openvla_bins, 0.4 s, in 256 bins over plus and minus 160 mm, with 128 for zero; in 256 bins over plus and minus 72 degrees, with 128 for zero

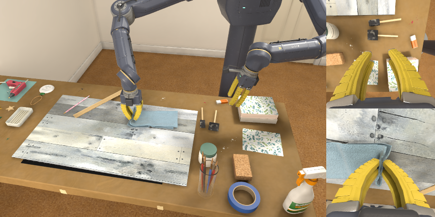R -146 42 1256, 2 76 65, -99 -6 10, 3. L 317 -38 1147, -25 72 65, 10 -65 75, 42. Camera 1607, -1 -76 -65

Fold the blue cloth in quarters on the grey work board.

144 114 113 128 128 128 2 128 128 128 128 128 128 93
